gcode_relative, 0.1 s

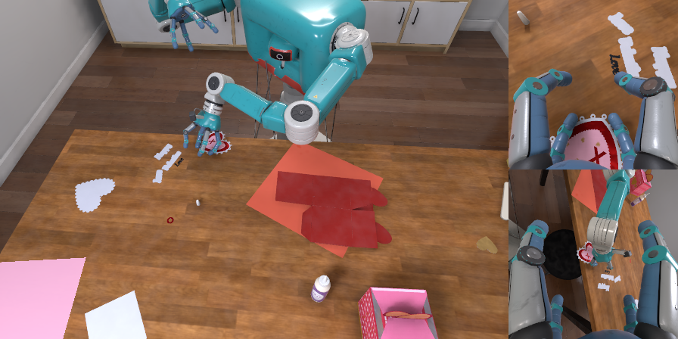R 413 -68 275, 4 79 -62, 100 -2 4, 126, tips 0 -73 123, 72 0 123, 0 72 123, -72 0 123. L 571 116 29, 64 18 -74, 69 -55 46, 67, tips 0 42 123, 42 0 123, 0 -38 123, -38 0 122. Camera 858 776 811, -37 -48 -79, -77 64 -3

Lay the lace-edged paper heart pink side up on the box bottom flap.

T2 G91 G1 X-5.1 Y-3.0 Z3.4 A0.3 B-0.7 C0.0 S71.5
T2 M100 (thumb) 0.0 -2.2 0.0
T2 M100 (index) -1.3 0.0 1.0
T2 M100 (ring) -0.2 0.0 1.1
